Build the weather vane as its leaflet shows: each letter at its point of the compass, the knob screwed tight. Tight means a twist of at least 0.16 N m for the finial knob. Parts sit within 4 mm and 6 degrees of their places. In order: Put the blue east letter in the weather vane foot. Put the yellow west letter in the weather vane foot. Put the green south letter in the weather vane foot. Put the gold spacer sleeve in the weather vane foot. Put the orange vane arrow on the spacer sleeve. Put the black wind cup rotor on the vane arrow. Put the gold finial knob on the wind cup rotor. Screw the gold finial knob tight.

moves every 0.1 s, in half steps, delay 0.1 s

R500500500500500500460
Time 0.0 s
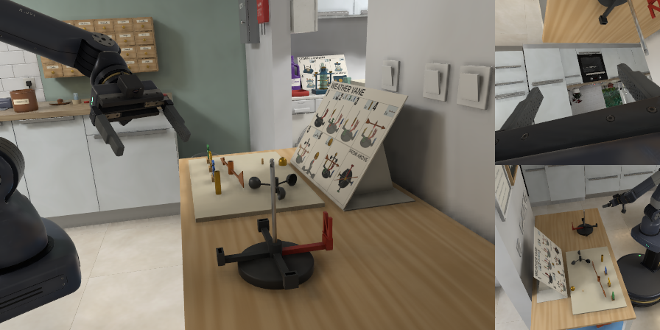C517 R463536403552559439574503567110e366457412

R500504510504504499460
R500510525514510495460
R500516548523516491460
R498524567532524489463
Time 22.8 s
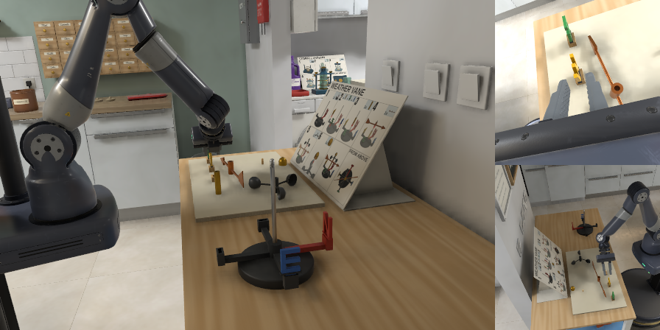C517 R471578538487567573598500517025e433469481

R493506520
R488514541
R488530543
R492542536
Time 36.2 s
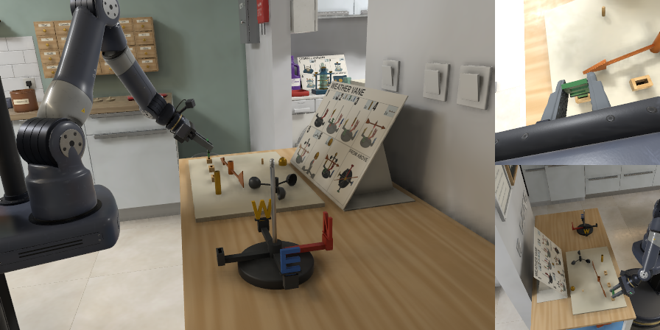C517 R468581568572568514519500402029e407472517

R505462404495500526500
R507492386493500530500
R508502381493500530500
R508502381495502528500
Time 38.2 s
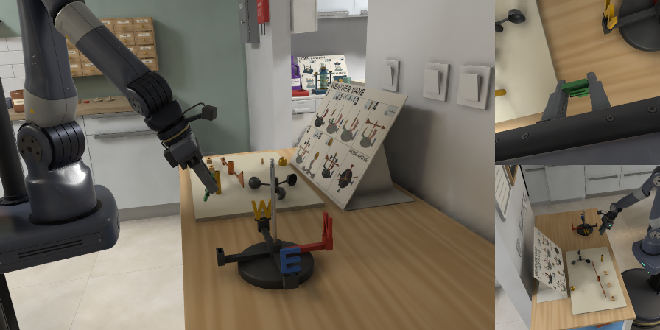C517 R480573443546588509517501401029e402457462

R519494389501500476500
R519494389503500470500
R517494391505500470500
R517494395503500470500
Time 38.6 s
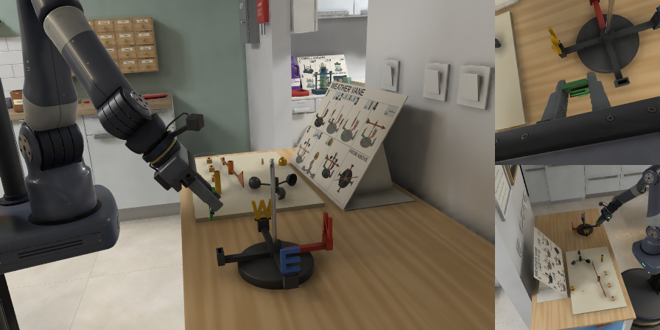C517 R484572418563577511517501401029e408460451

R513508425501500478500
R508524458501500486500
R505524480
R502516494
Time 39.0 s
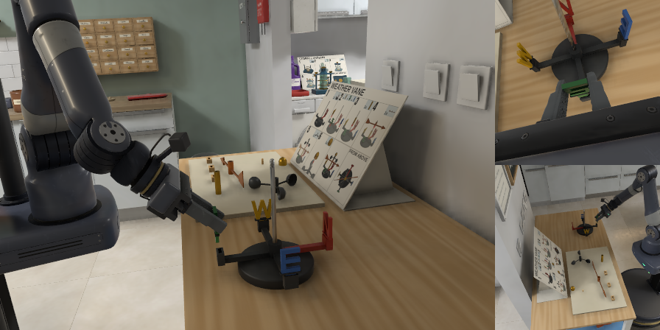C517 R487575404573567513517501401029e413465436

hold
hold
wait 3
R498500502
R498500504
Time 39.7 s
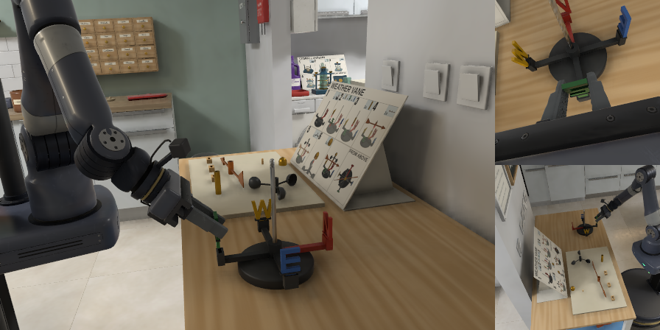C517 R487576403573567513517500401029e414467434

hold
R500500502
hold
hold
R500502500
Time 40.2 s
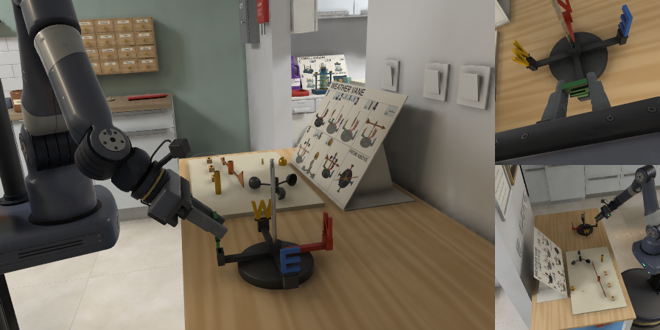C517 R487576404573567513517500401029e415466434

R502506502
R504510502502498502500
R504510502
R502510502
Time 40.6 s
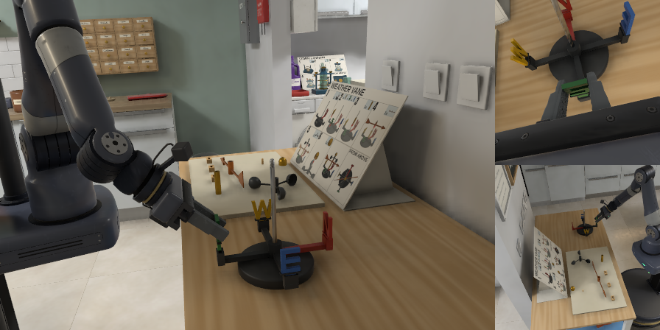C517 R488578404573567514518502402029e416467433

R500510502
R498512500
R498512500
R500510500
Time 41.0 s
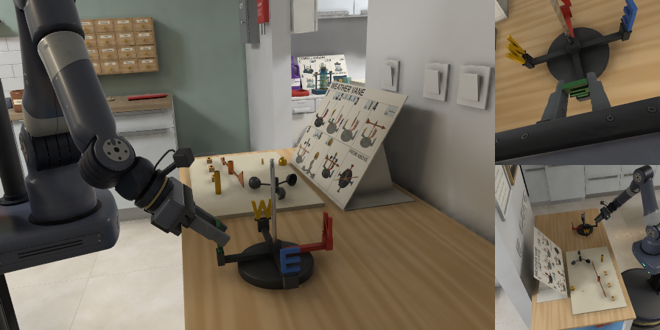C517 R488580404573567514518502402029e417468432

R500510502
R500510502
R498510500
hold
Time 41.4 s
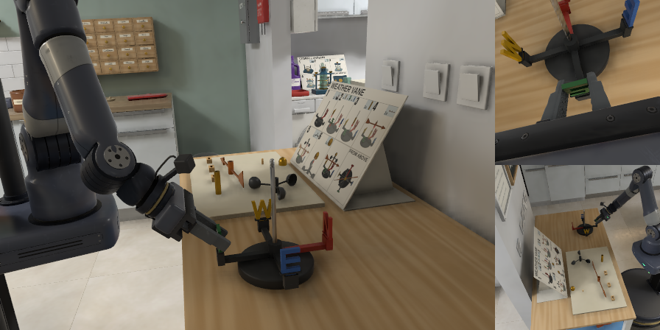C517 R488583404573567514518502402029e418470430

R500504500500500502515
hold
hold
hold
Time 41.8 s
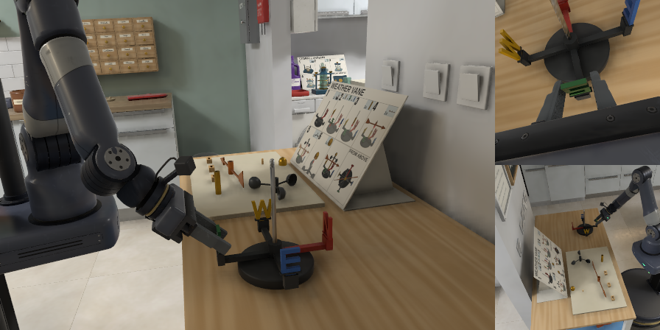C517 R488583404572568514518502402043e419470430

R498498502
hold
hold
hold
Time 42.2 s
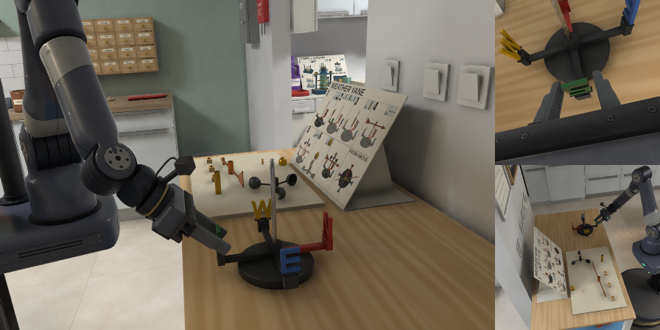C517 R488583404572568514518502402044e418470430

R484480497
R466460500500498500489
R453446520500490500500
R454442550500480500500
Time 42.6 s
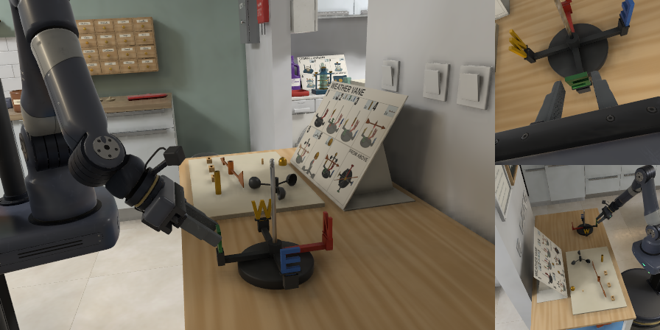C517 R483577405572568515519502402036e415467432

R472458587500468500500
R489476617498460498500
R498486626498456498500
R498490632500454500500
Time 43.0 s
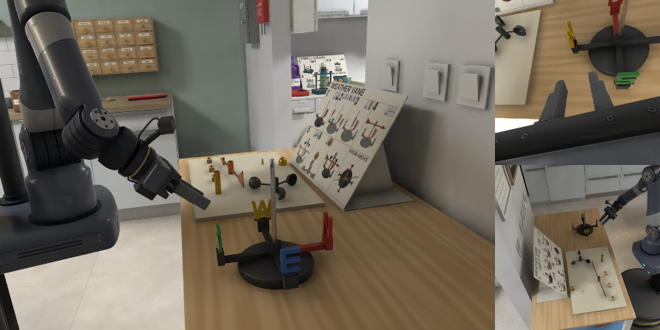C517 R477569425567567532543500410033e407461443

R498496628500454500500
R498504630500452500500
R498510626502454498500
R496518626502456498500
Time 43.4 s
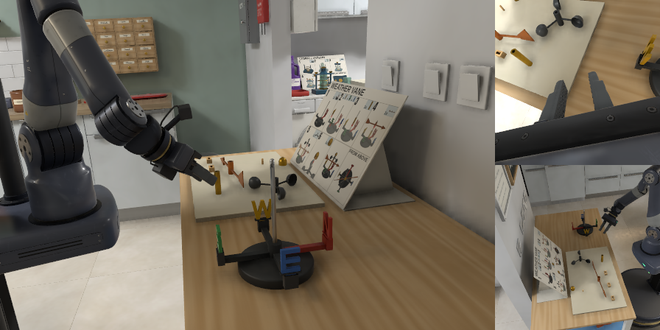C517 R477569452552568552571500429033e408459451

R496522622500456500500
R495524612500460500500
R495522598502464500500
R496516576502472500500
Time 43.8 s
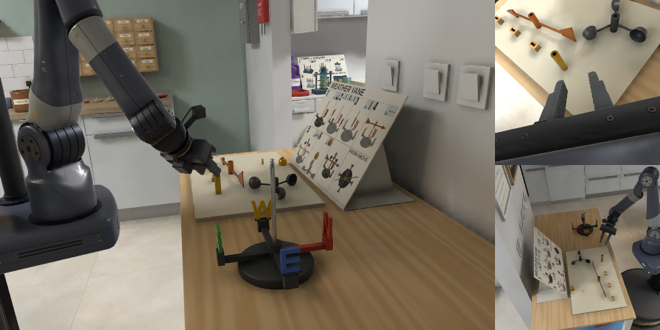C517 R476574478534567566589500455033e415461456

R498510548502482500500
R499506528502490500500
R501502512
R500500504500498498500
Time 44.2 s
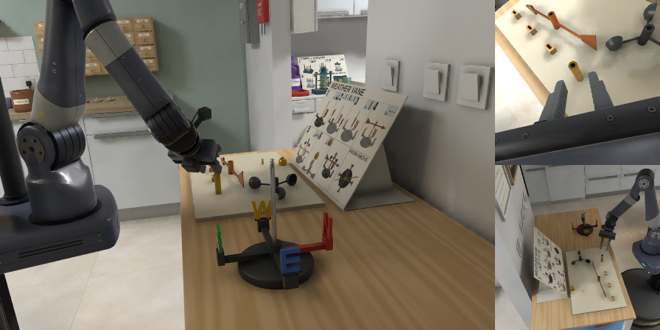C517 R475576487525567570594500466033e421462458

hold
R500500500500500500500
R500502502
R503514516
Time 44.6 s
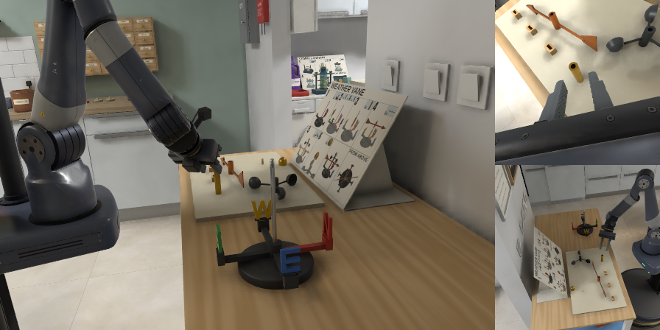C517 R475576487525567570594500466033e421462458

R506526534
R510534544
R512536541
R509528530
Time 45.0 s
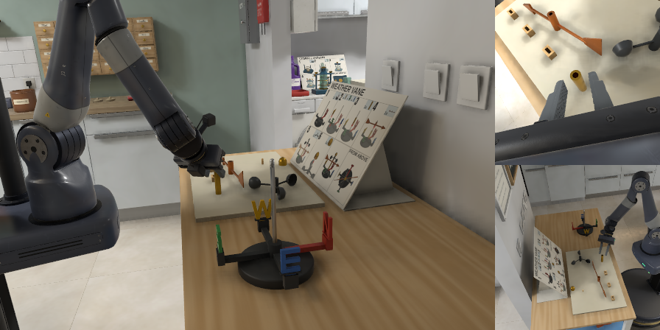C517 R477582495525567570594500466033e427465460

R505518518
R502508510
hold
hold
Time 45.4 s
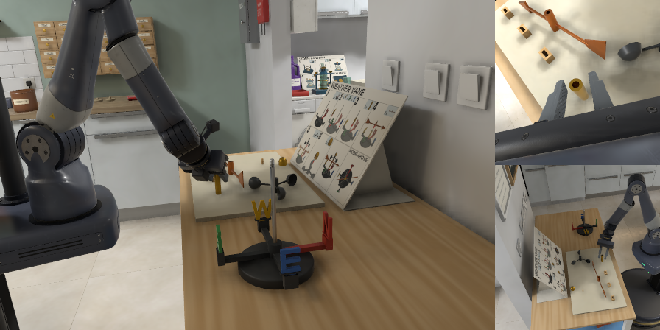C517 R478586499525567570594500466033e432467462

R498498498500500500466
hold
hold
R500500500
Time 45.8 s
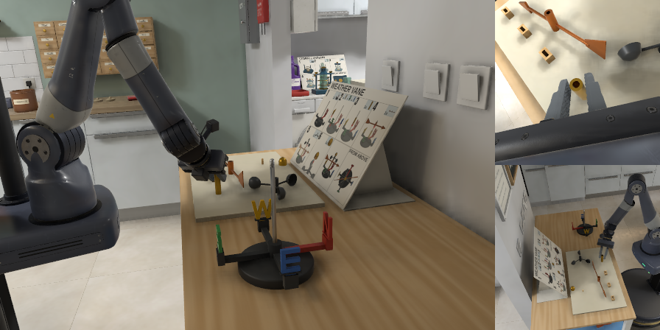C517 R478585498525567570594500466018e432467462

hold
hold
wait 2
R500476500
R500450496500502500500
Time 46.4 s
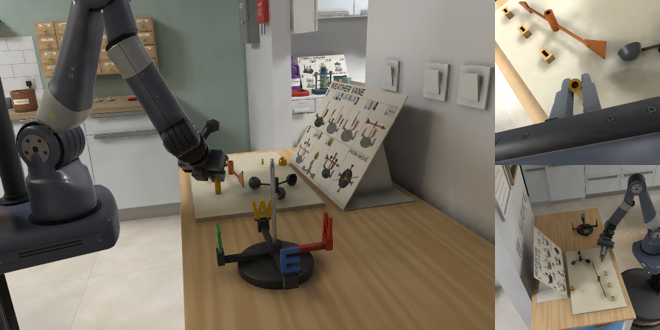C517 R478585498525567570594500466015e432467462

R505426480500508500500
R516416457500516500500
R527426429502528500500
R536442408502536500500
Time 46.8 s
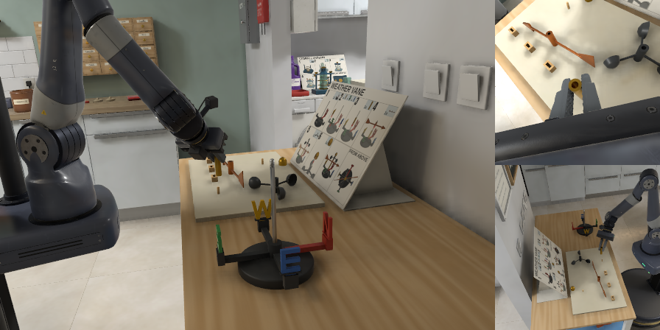C517 R481569491532567567590500457015e417460463

R539448400500538500500
R543448394500542500500
R541450394500542500500
R539450396498542500500
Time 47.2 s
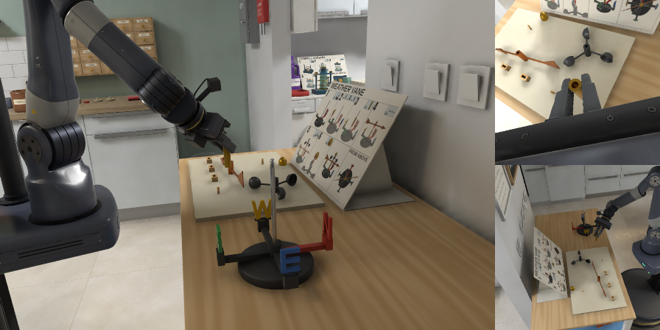C517 R490557469550567555573501432015e406458461

R539450396498542500500
R541448394500542498500
R539450396500540498500
R537450396500540500500
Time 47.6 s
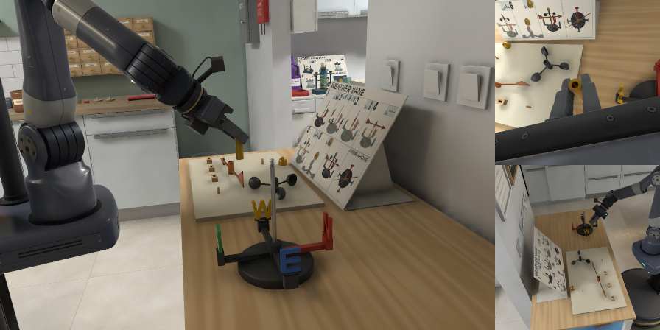C517 R498546446565567537549500413015e402457460

R537450396500542500500
R537450394500542500500
R535450398500540500500
R532458406500536498500
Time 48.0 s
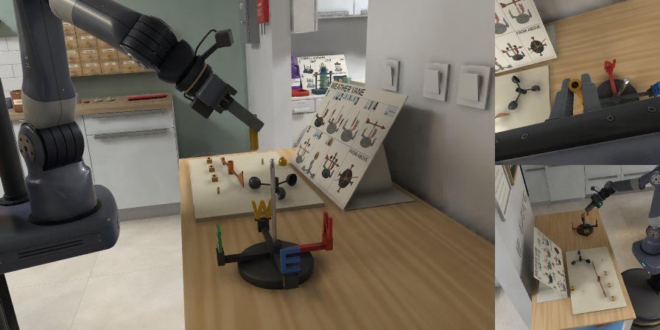C517 R506535423572567515520500402015e402457458

R526478425498530498500
R519500445498522500500
R511512473500512500500
R504514490
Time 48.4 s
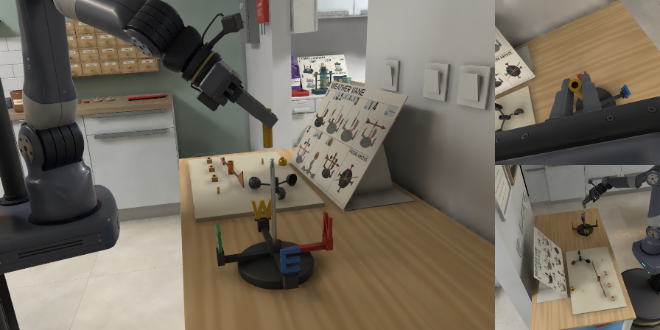C517 R512532408574567500501499400015e405458455

hold
R498502502
hold
hold
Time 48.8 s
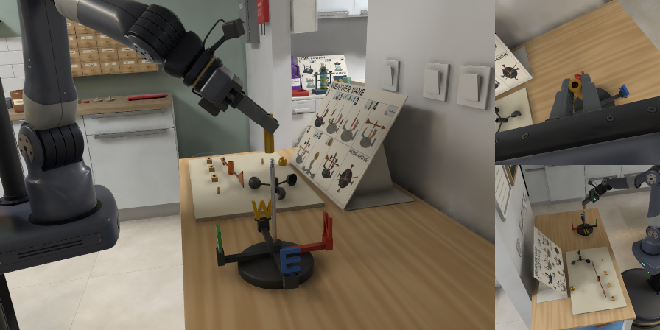C517 R512534408574567500500500400015e406459454

R500500500
R500504500
R500508498
R500510498
R500510498
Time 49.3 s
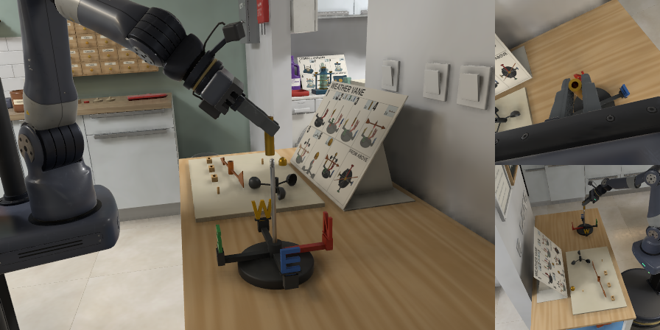C517 R512535408574567500500500400015e407459454

R498510500
R498512500
R500512500
R500514500
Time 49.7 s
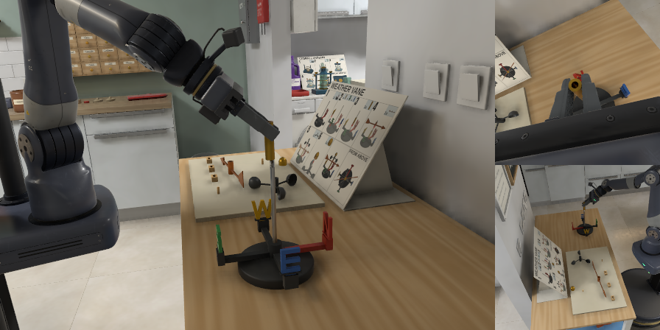C517 R512537408575566500500500400015e408459453

R500516500
R502500500500500500500
hold
R502500500500500502500
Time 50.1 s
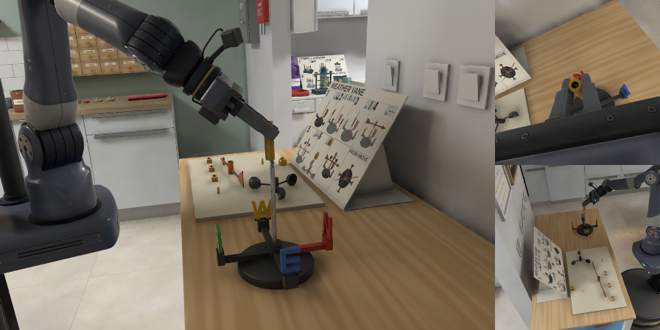C517 R512537408575566500500500400014e407459453

hold
hold
hold
R498492500
R498484500
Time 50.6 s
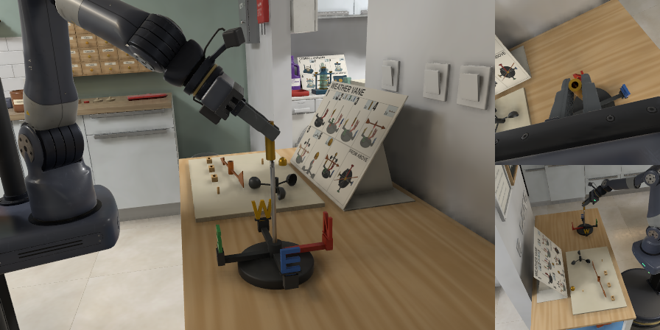C517 R512537408575566500500500400014e408459453

R498486500
R498494502502500500500
hold
R500498500
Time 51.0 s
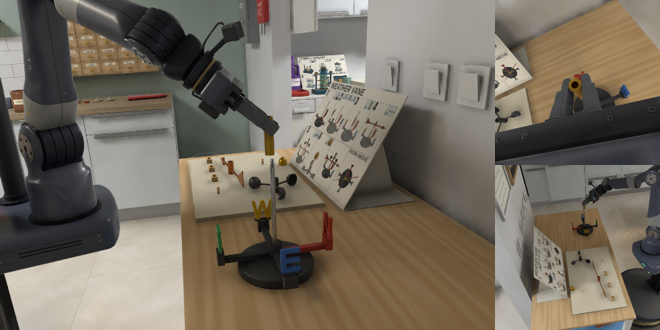C517 R512535408575566500500500400014e407459454

R500500500
R496502500
R492506502
R490506502
R494508502
